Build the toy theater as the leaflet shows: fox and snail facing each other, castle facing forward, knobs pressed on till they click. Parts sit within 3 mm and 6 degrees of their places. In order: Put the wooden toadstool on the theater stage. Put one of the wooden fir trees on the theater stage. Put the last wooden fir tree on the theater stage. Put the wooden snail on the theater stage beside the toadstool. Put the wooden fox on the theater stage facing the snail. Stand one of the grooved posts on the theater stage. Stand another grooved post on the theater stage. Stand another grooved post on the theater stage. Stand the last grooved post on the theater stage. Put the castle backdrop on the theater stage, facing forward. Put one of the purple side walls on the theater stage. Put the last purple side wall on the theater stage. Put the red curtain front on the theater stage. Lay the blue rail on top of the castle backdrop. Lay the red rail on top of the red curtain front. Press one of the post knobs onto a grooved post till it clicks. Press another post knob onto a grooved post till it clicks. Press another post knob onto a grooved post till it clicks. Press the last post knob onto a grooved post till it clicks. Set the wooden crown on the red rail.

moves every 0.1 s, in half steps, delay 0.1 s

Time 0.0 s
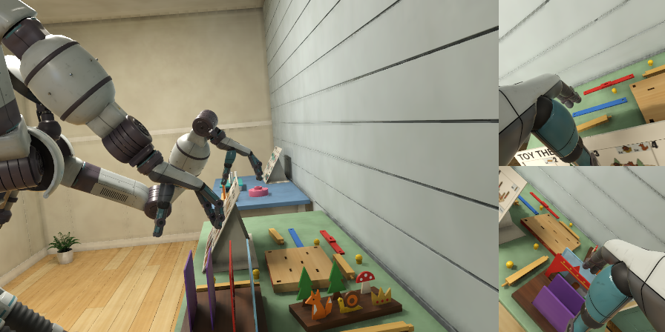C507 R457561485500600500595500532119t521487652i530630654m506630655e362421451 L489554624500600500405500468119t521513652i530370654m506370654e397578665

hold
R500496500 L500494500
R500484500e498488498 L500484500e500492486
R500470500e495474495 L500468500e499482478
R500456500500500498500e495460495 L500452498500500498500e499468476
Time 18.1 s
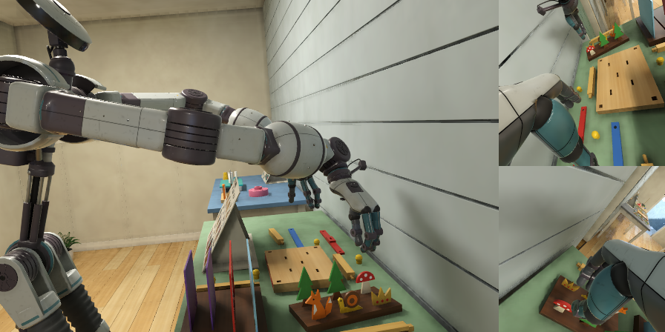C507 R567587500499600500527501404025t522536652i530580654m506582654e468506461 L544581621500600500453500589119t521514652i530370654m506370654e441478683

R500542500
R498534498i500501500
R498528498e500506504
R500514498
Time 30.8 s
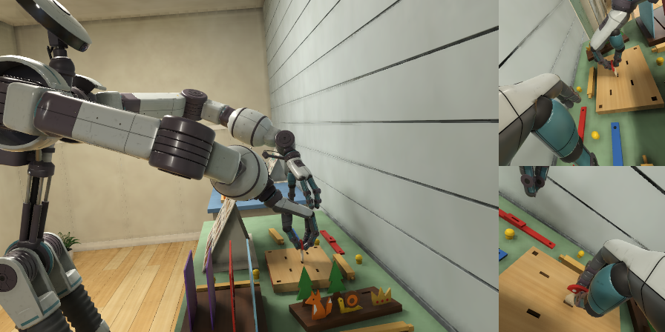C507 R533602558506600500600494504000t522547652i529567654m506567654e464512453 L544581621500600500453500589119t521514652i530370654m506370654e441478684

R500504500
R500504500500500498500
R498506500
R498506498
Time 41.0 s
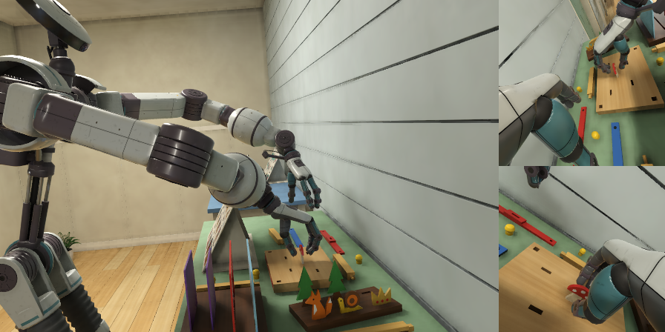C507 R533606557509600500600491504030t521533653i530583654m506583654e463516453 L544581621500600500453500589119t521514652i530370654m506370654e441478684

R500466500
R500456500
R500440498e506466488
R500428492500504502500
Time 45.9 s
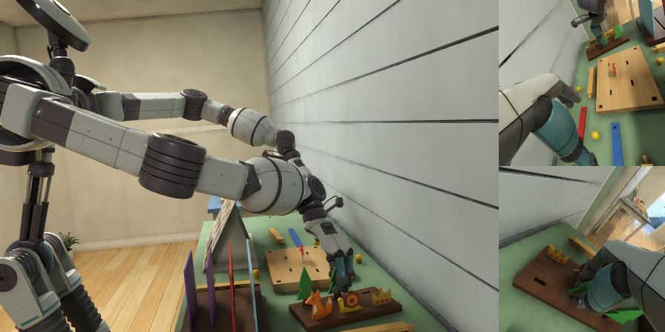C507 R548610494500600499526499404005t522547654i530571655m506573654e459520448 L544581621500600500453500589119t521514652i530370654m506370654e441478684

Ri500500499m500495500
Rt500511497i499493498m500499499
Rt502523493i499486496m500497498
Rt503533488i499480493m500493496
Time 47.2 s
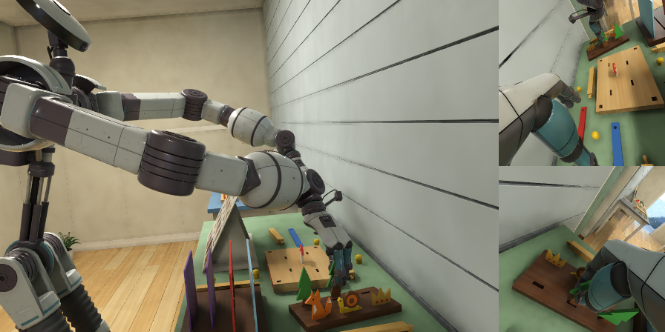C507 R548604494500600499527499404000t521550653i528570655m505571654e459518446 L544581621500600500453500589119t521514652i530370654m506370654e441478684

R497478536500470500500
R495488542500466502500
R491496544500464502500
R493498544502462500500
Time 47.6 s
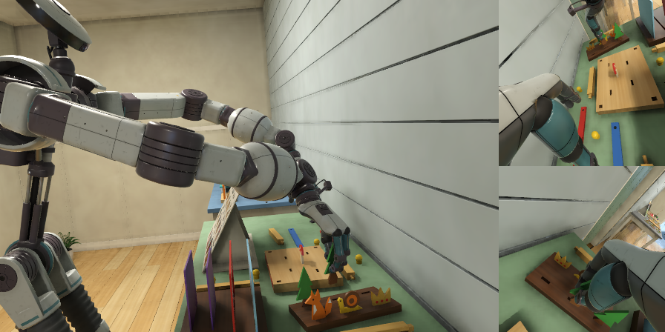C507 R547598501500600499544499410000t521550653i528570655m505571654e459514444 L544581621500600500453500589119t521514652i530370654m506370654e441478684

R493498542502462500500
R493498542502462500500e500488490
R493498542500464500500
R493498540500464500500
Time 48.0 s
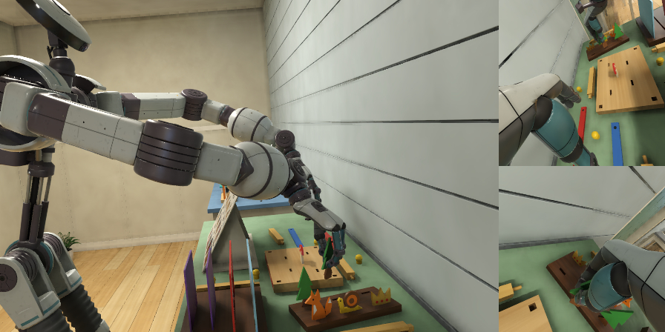C507 R546598510500600499566500425000t521550653i528570655m505571654e459513443 L544581621500600500453500589119t521514652i530370654m506370654e441478684

R491500542502464500500
R493498540502462500500e498490490
R495496542502462500500
R495496544502462498500t504529487i501478490m501492496
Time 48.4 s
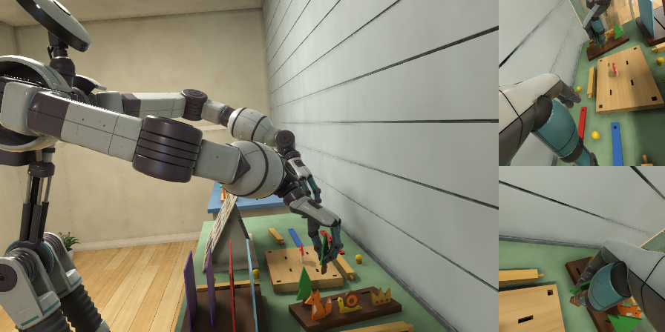C507 R544598518500600499583500444000t521550653i528570655m505571654e459511441 L544581621500600500453500589119t521514652i530370654m506370654e441478684

R495496546502464498500
R495498546502464500500e502490500
R495496544502464500500
R495496540502464500500
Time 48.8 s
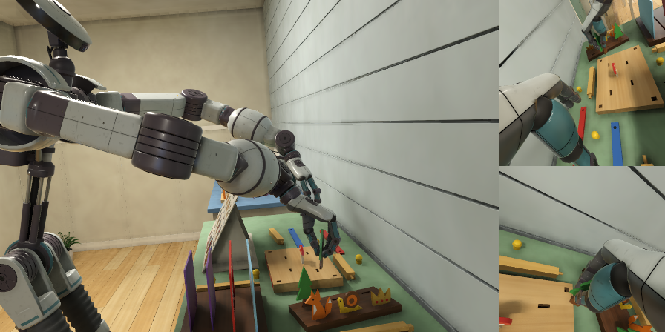C507 R544597527501600499594499467000t520550653i528569655m506571654e459509441 L544581621500600500453500589119t521514652i530370654m506370654e441478684

R493500536500466500500
R495498534500470500500
R495498530502474500500e504490500
R497502526502478500500
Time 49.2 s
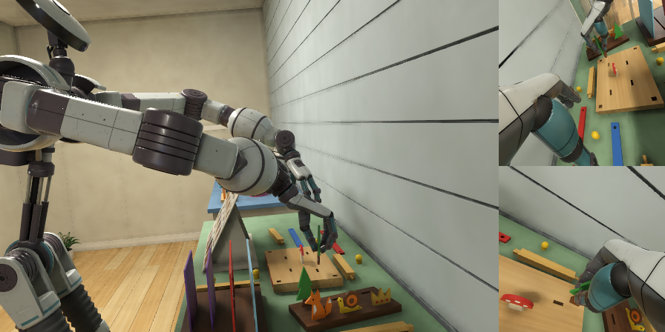C507 R542596535501600499600499490000t520550653i528569655m506571654e460508441 L544581621500600500453500589119t521514652i530370654m506370654e441478683

R498512518502482500500
R498522514500488500500
R500528506500494500500
R500526504
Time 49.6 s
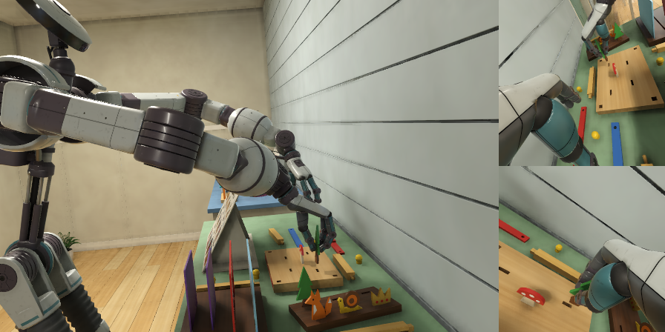C507 R542598539501600500600499503000t520550653i528569655m506571654e460508442 L544581621500600500453500589119t521514652i530370654m506370654e441478684

R502516500502500500500
hold
R500500498
hold
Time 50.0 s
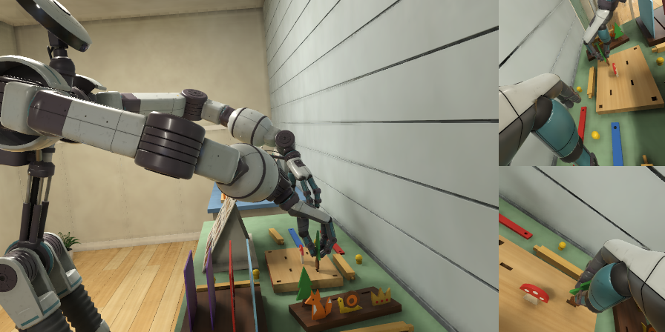C507 R542602540501600500600499504000t520550653i528569655m506571654e460510443 L544581621500600500453500589119t521514652i530370654m506370654e441478684

hold
R498502500500502498500
R496504502502502496500
R496506502502502494500
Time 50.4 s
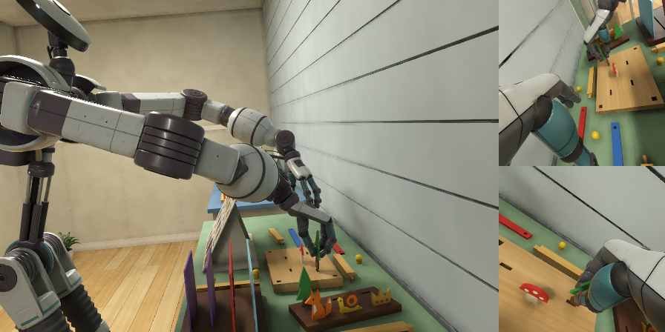C507 R542602540501600500600499504000t520550653i528569655m506571654e460510443 L544581621500600500453500589119t521514652i530370654m506370654e441478684

R496506500504502492500
R496504500504504492500
R494506500502504494500t504528488i501478490
R496504502502502494500
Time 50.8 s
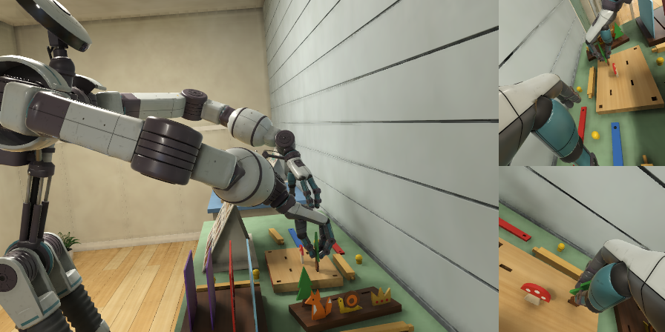C507 R541603540506600502600494502000t520550653i528569655m506571654e458513441 L544581621500600500453500589119t521514652i530370654m506370654e441478684

hold
Rt505529488i494483493m501489496
hold
hold
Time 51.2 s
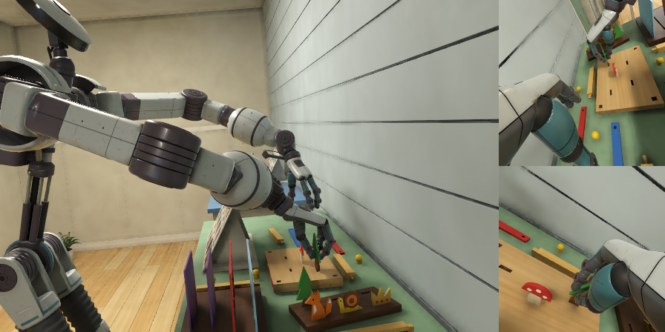C507 R541604540509600503600491501000t519549653i536566654m506573655e458514441 L544581621500600500453500589119t521514652i530370654m506370654e441478684

Rt509529488i496482492m500488494
hold
R500500500500504500500t510525491i497485493m500490495
R500500502502508500500t510521493i497487495m500493497e504498506
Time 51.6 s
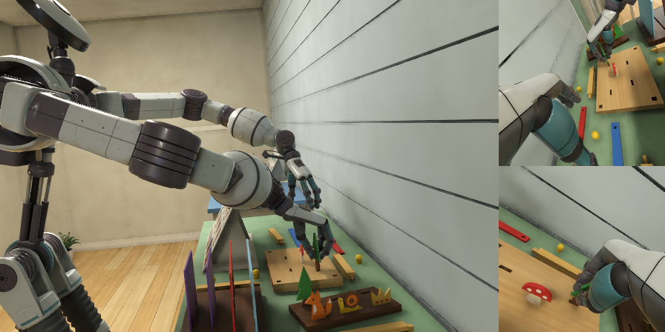C507 R541604540509600503600491501000t517549653i532566654m506572655e458514441 L544581621500600500453500589119t521514652i530370654m506370654e441478684

R500500502502510502500t510519494i497488495
R502498502502512502500t510518494i498489495
R502496502502512502500t507516495
R502498502502512502500t504515495i500489495m501496498
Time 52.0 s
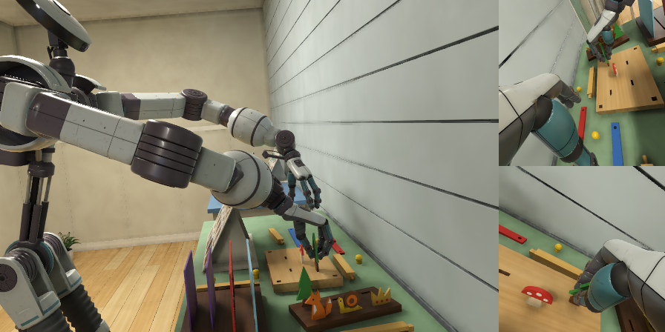C507 R541603540508600504600492494000t522549654i530568655m505571654e458514442 L544581621500600500453500589119t521514652i530370654m506370654e441478684

R502498502502512502500i500489496m501497499
R502498502502510502500t503514496
R502498502502508500500
R500500500500504500500t503513496i499489496
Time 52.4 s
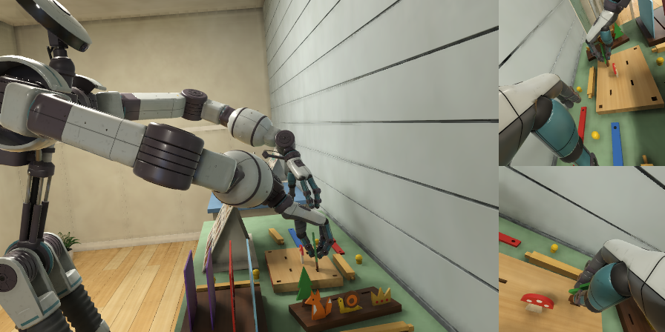C507 R541603541507600505599494486000t523549654i530568655m506571654e459515444 L544581621500600500453500589119t521514652i530370654m506370654e441478684

Ri499490496
hold
hold
R502500498498496502500
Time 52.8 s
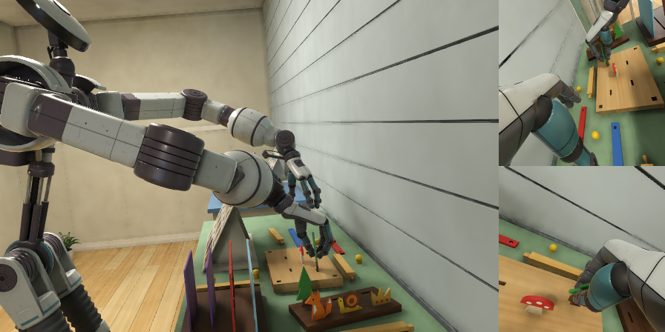C507 R541603541507600505599494484000t523549654i530568655m506571654e459515444 L544581621500600500453500589119t521514652i530370654m506370654e441478684

R502500496498490504500
R502500496498488504500
R502500496496486504500
R502498498496486504500t502513496m500497499
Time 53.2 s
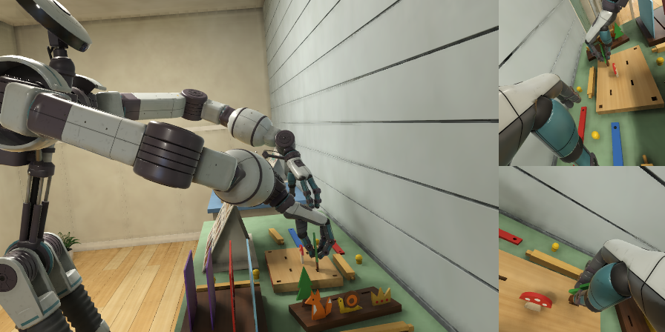C507 R541603540505600504599496491000t523549654i530568655m506571654e459514443 L544581621500600500453500589119t521514652i530370654m506370654e441478684

R504496498496486504500
R502498498498490504500
R500500498498492504500e504486500
R500500498
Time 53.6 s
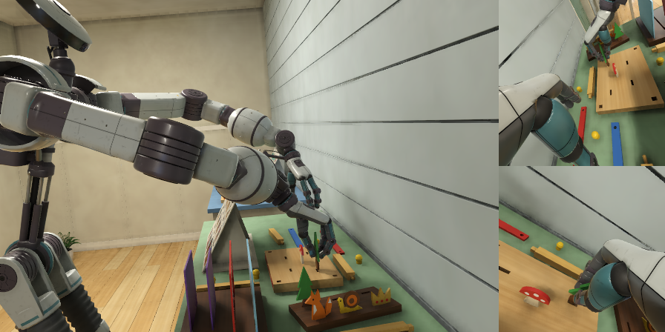C507 R542603540502600502600498499000t522549654i530568655m506571655e459512443 L544581621500600500453500589119t521514652i530370654m506370654e441478684

hold
hold
hold
R498502500498500500500t502512496
R498504500498500498500
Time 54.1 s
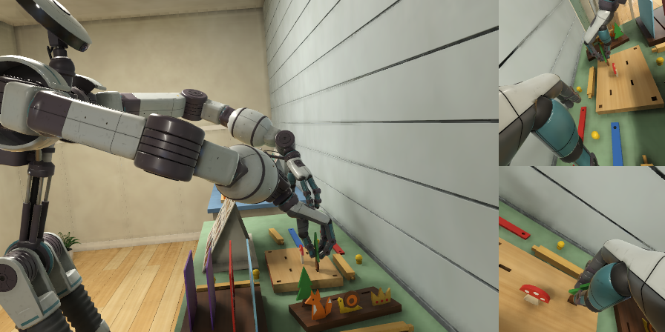C507 R542603540501600501600499501000t522549654i530568655m506571655e460511443 L544581621500600500453500589119t521514652i530370654m506370654e441478684

R498506500498500498500
R500504500t501512496
R500504502
R500506502
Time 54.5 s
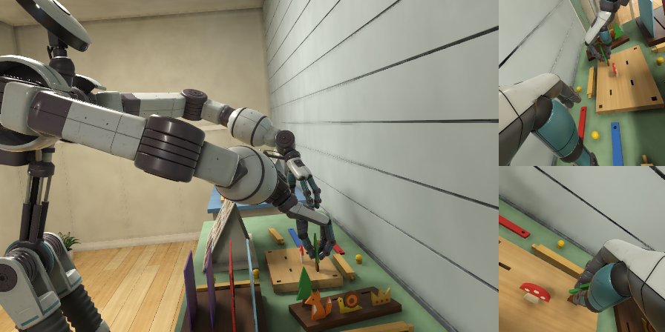C507 R542604540502600500600498501001t522548654i530568654m506571654e460511443 L544581621500600500453500589119t521514652i530370654m506370654e441478684

R500508502
R500506500
R498506500
R498508500
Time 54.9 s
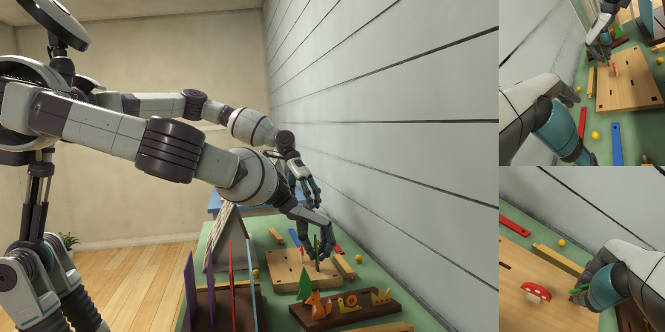C507 R542605540502600500600498501001t522548654i529568654m506571654e460512444 L544581621500600500453500589119t521514652i530370654m506370654e441478684

R498508500
R500508500
R500506500
R500508500
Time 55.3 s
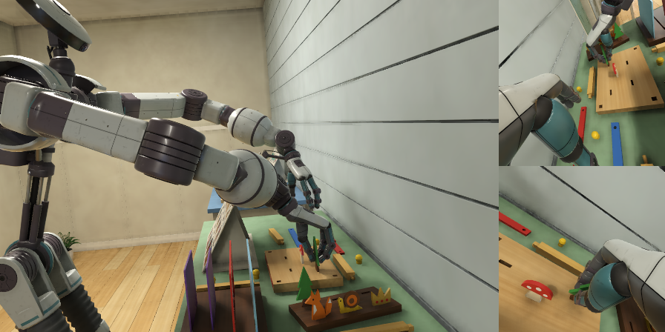C507 R541606540502600500600498501001t522548654i529568654m506571654e460513444 L544581621500600500453500589119t521514652i530370654m506370654e441478684

R500506502
R500508502
hold
R500500500
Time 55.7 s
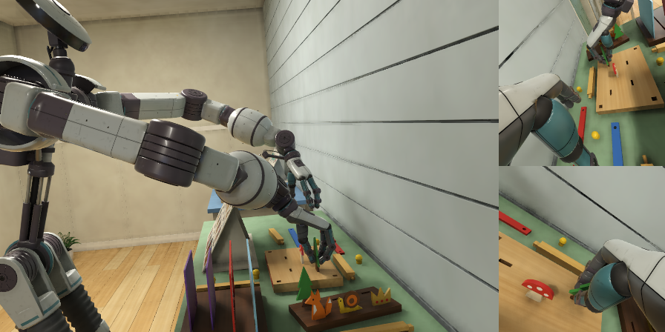C507 R542607540502600500600498501000t522549654i529568654m506571654e460514444 L544581621500600500453500589119t521514652i530370654m506370654e441478684

hold
hold
hold
hold
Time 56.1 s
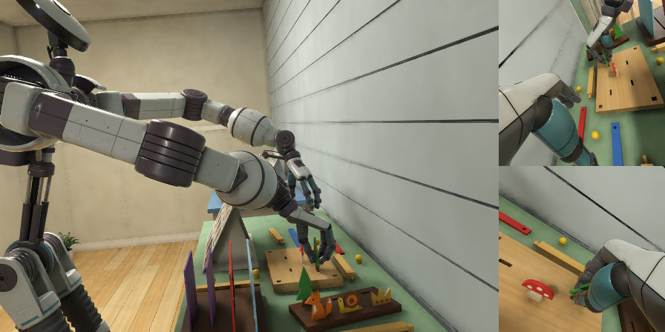C507 R542607540502600500600498501001t522548654i529568654m506571654e460514444 L544581621500600500453500589119t521514652i530370654m506370654e441478684

hold
Rt501508498i500494498m500498499
Rt500502500i500499500m500499500
Rt500499500i500501500m500501500
hold
Ri500501500m500501500
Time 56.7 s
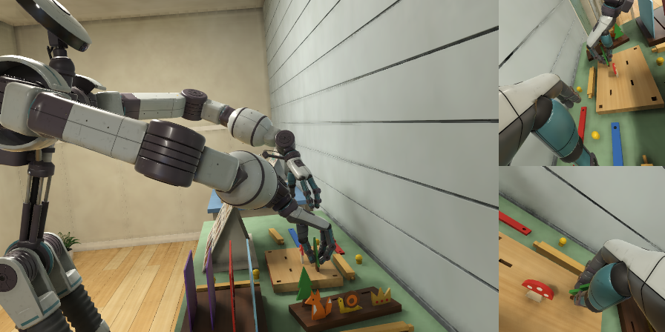C507 R541607540502600500600498501003t521547654i530569655m506571655e460514444 L544581621500600500453500589119t521514652i530370654m506370654e441478684

R500500498t500499500i500501500m500502500
Rt500496500i500504500m500504500
Rt500491499i500508500m500507500
Rt500490499i500510500m500509500
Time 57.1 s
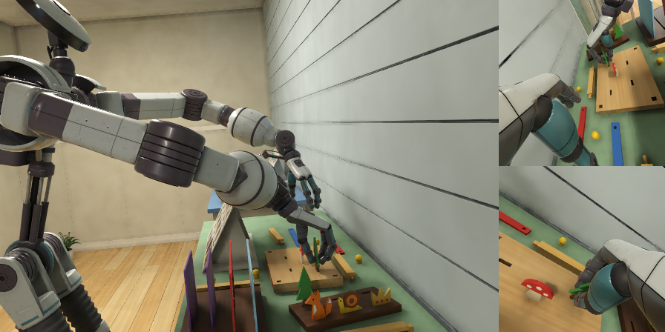C507 R541607540502600500600498501009t521544654i530572655m506575655e459514444 L544581621500600500453500589119t521514652i530370654m506370654e441478684

Rt500490499i500511500m500510500
Ri500506500m500506500
Rm500502500
Rm500499500
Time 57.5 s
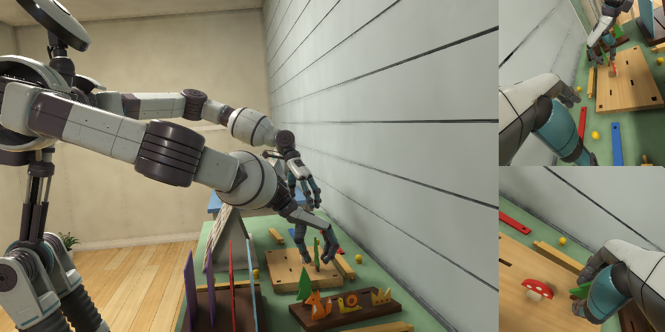C507 R541607540502600500600498501030t521534653i530583655m506585655e459514444 L544581621500600500453500589119t521514652i530370654m506370654e441478684

hold
hold
hold
R500498500
R500488500
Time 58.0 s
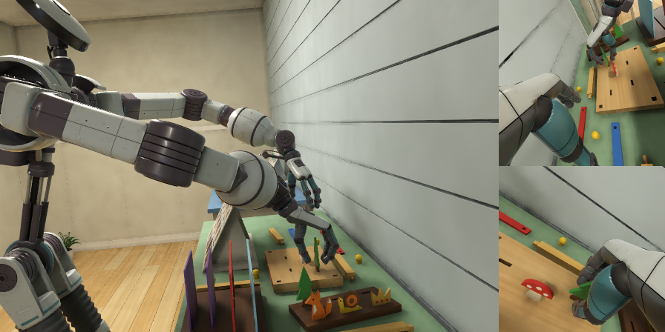C507 R541607540502600500600498501030t521533653i530583655m506584655e459514444 L544581621500600500453500589119t521514652i530370654m506370654e441478684

R498476500
R498462500
R498450498
R498432500e504462486
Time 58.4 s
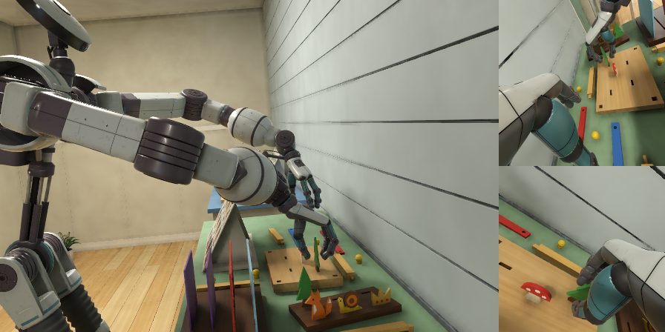C507 R541603540502600500600498501030t521533653i530583655m506584655e459512443 L544581621500600500453500589119t521514652i530370654m506370654e441478684

R498420500
R496410496500504500500
R492422486500510502500e500460482
R491448470500522502500
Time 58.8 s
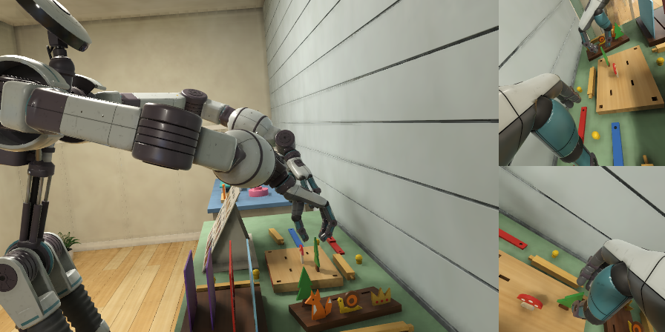C507 R541588539502600500600498500030t521533653i530583655m506584655e460505440 L544581621500600500453500589119t521514652i530370654m506370654e441478683

R493476458500532502500
R489498452498536502500
R489502452498536500500
R489500452498536500500e496500490
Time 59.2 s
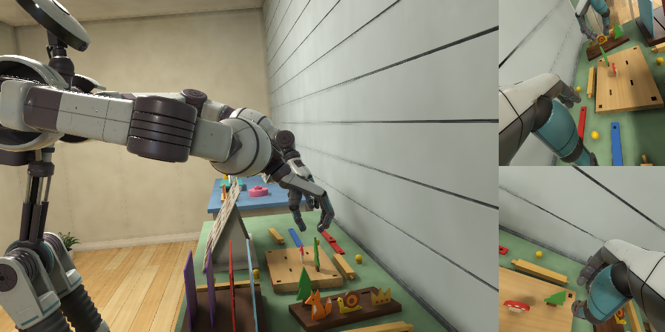C507 R539581532501600500598499481030t521533653i530583655m506584655e458502436 L544581621500600500453500589119t521514652i530370654m506370654e441478683

R491500450500536500500
R491498450500536502500
R489500450498536502500
R489502450498536500500
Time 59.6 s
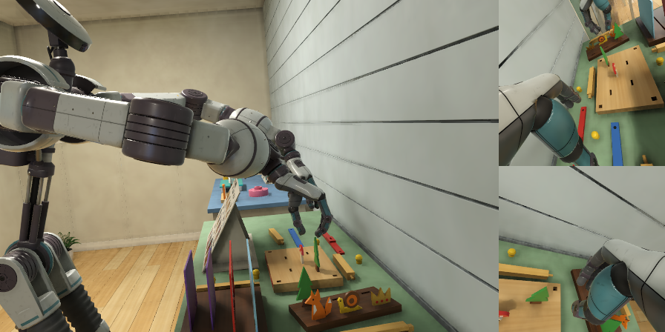C507 R536580522501600500590499457030t521533653i530583655m506584655e457503433 L544581621500600500453500589119t521514652i530370654m506370654e441478684

R489506452498536500500e494504494
R487506450500536502500
R487502452500536502500
R485504452498536502500
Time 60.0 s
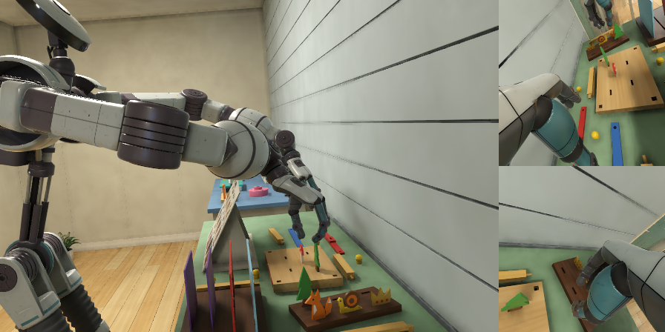C507 R534581512501600500577499436030t521533653i530583655m506584655e455504432 L544581621500600500453500589119t521514652i530370654m506370654e441478684

R489502454498536500500e498504496
R489500452498536500500
R487502450498536502500
R485502450500536502500
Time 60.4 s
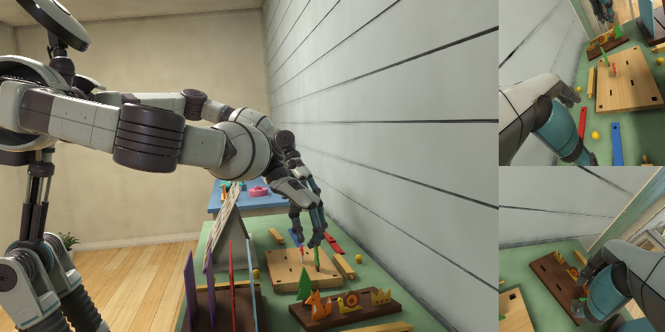C507 R531581503501600500558499419030t521533653i530583655m506584655e454505430 L544581621500600500453500589119t521514652i530370654m506370654e441478684

R483504450500536502500
R485510452498536500500e492508492
R487524458498532500500
R493552472500522500500
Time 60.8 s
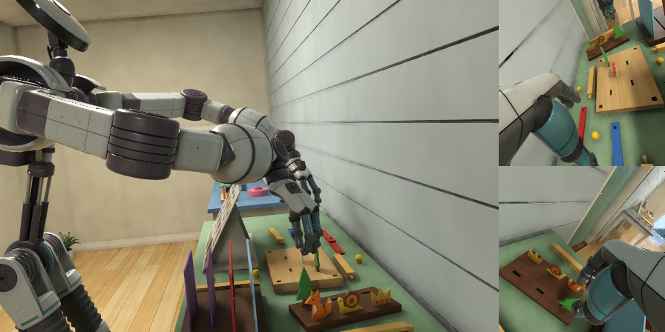C507 R528582493501600500536500407030t521533653i530583655m506584655e451507427 L544581621500600500453500589119t521514652i530370654m506370654e441478684

R496576486500510502500
R498580496e498532514
R500570500
R502560500
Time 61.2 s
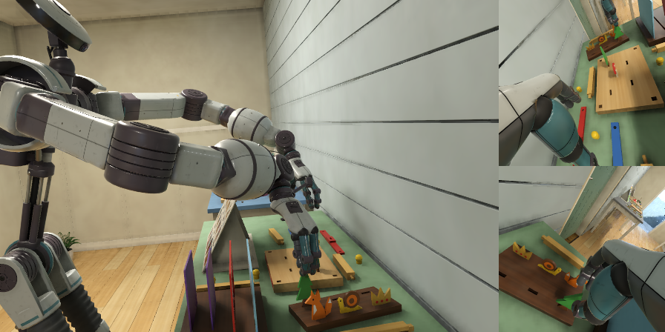C507 R527595489500600500526500404030t521533653i530583655m506584655e450513429 L544581621500600500453500589119t521514652i530370654m506370654e441478684

R500558500
R502546498
R502538500e502512508
R500528498
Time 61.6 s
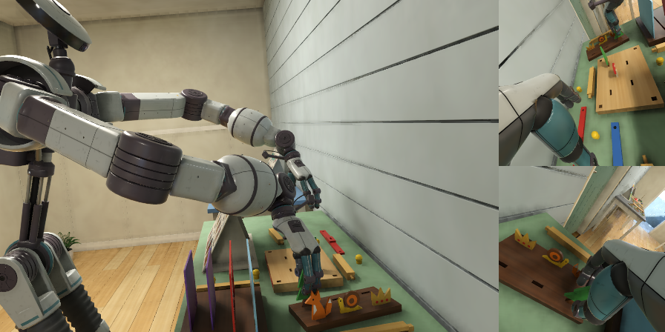C507 R527606489500600500527500404030t521533653i530583655m506584655e450519431 L544581621500600500453500589119t521514652i530370654m506370654e441478684

R498520498
hold
hold
R500500500
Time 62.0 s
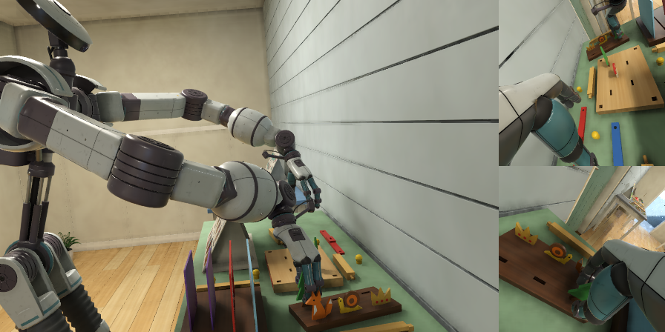C507 R527610488500600500527500404030t521533653i530583655m506584655e450520432 L544581621500600500453500589119t521514652i530370654m506370654e441478684

hold
Ri500499500m500499500
Rt500503500i500496500m500496500
R500500502t500504500i500495500m500495500
Ri500495500m500495500
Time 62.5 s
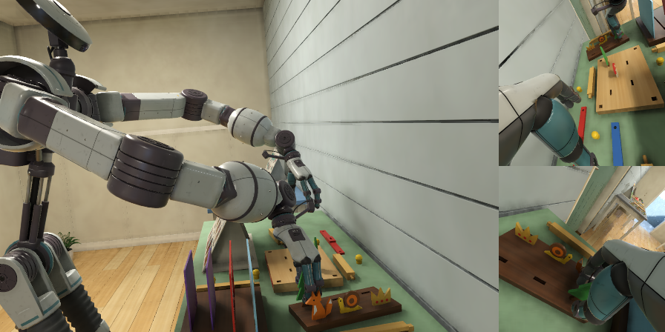C507 R527610488500600500527500404028t521533653i530582655m506582655e450520432 L544581621500600500453500589119t521514652i530370654m506370654e441478684

R500500502t500503500i500495500m500495500
Rt500503500i500495500m500495500
Rt500503500i500495500m500495500
Rt500503500i500495500m500495500
